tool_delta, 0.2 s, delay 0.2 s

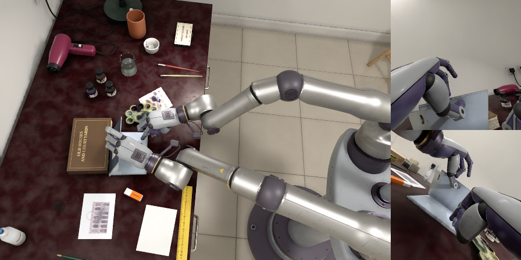R -116 1092 524, -61 77 -16, -75 -63 -19, 0, tips 23 49 88, 22 52 137, 5 36 98, -11 31 89. L -201 982 471, -68 44 58, 58 81 6, 34, tips 17 -13 126, 26 -89 127, 5 -36 99, -11 -31 88. Camera 1121, 6 89 45, 100 -7 0

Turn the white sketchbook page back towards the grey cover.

R493499522499500500500t500500500i500500500m500500500r500500500 L500500500500500500501t500500500i500500500m500500500r500500499
